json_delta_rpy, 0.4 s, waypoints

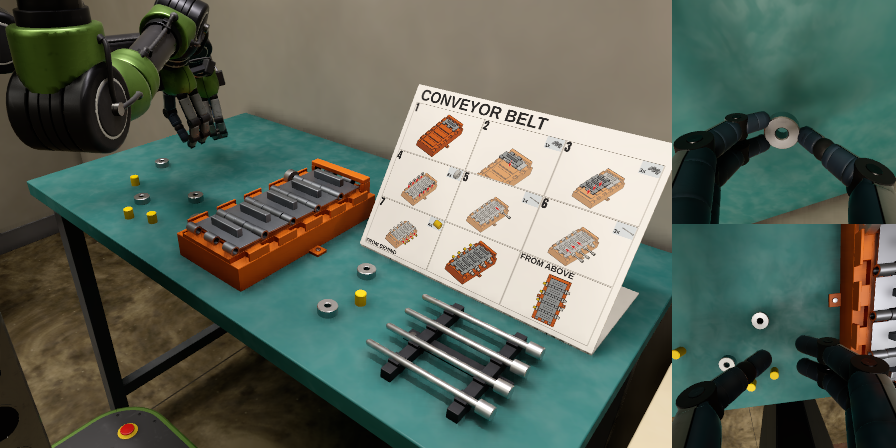R 359 7 996, 10 -7 -99, -1 -100 7, 21, tips 0 -20 146, 12 19 147, -12 18 146. L 543 166 920, 14 -8 -99, 63 78 2, 23, tips 0 20 144, 12 -21 146, -12 -19 145. Base. Camera -209 -869 1379, 65 58 -50, 66 -75 0

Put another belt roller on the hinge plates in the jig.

{"right": {"position": {"x": -1.2, "y": 0.1, "z": 0.3}, "rotation": {"roll": 0.1, "pitch": 0.0, "yaw": 0.0}, "thumb": {"thumb_x": 0.0, "thumb_y": -0.3, "thumb_z": 0.1}, "index": {"index_x": 0.0, "index_y": -0.4, "index_z": -0.3}}, "left": {"position": {"x": -1.1, "y": 0.2, "z": 0.7}, "grip": 0.06, "thumb": {"thumb_x": 0.0, "thumb_y": -11.3, "thumb_z": -4.1}, "index": {"index_x": 0.0, "index_y": 10.7, "index_z": -3.2}, "middle": {"middle_x": 0.0, "middle_y": 7.4, "middle_z": -2.6}}, "base": {"forward": -52.8, "left": 37.5, "turn_left": 0.0}}
